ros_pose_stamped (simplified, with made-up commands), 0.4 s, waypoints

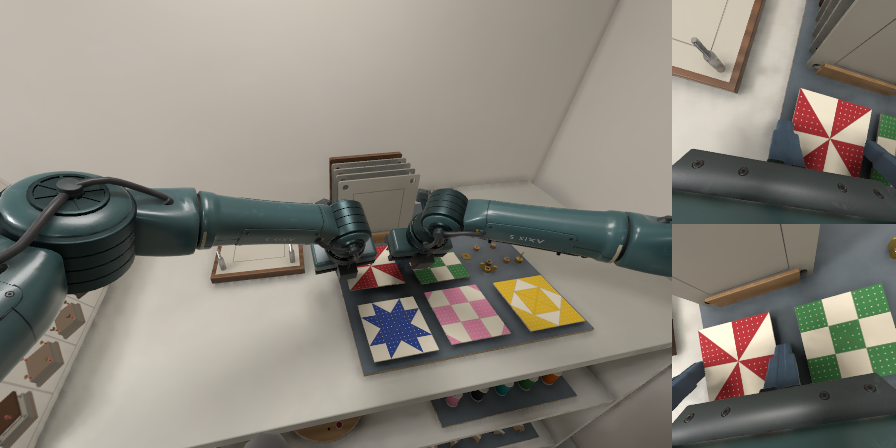R 532 -245 39, 43 5 -90, -3 -100 -7, 0. L 536 -114 37, 43 -6 -90, 0 -100 7, 0. Base. Head -12 38. Camera 114 -17 494, 77 -16 -61, -20 -98 0
right_pose: {position: {x: 0.5323, y: -0.2455, z: 0.0387}, orientation: {x: -0.975, y: 0.021, z: -0.217, w: 0.031}}
right_gripper: {position: 0.0000}
left_pose: {position: {x: 0.5357, y: -0.1138, z: 0.0374}, orientation: {x: 0.975, y: 0.009, z: 0.218, w: 0.033}}
left_gripper: {position: 0.0000}
base: {forward: 0.0000, left: 0.0000, turn_left: 0.000}
head: {pan: -0.201, tilt: 0.660}

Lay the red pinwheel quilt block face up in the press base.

right_pose: {position: {x: 0.5333, y: -0.2267, z: 0.0530}, orientation: {x: -0.975, y: 0.016, z: -0.218, w: 0.043}}
left_pose: {position: {x: 0.5347, y: -0.1101, z: 0.0522}, orientation: {x: 0.975, y: 0.006, z: 0.217, w: 0.043}}
base: {forward: 0.0001, left: 0.0002, turn_left: 0.000}
head: {pan: -0.200, tilt: 0.659}
